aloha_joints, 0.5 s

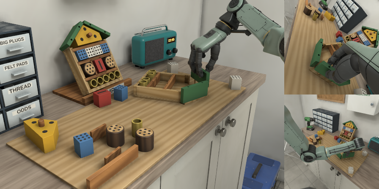R joints 35 15 90 40 -101 -85, 536 -163 92, 7 0 -100, 52 85 4, 9, tips 21 41 149, 31 68 150, 8 69 150, -13 51 67. Torso joints 843. Base. Camera 4 805 469, 60 -69 -40, -76 -65 0
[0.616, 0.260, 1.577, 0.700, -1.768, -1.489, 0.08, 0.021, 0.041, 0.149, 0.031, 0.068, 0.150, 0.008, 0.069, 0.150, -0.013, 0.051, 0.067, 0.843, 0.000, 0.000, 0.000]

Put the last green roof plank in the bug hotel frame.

[0.615, 0.255, 1.543, 0.694, -1.738, -1.513, 0.00, 0.025, 0.059, 0.144, 0.029, 0.057, 0.146, 0.007, 0.062, 0.147, -0.013, 0.051, 0.067, 0.843, 0.000, 0.000, 0.000]
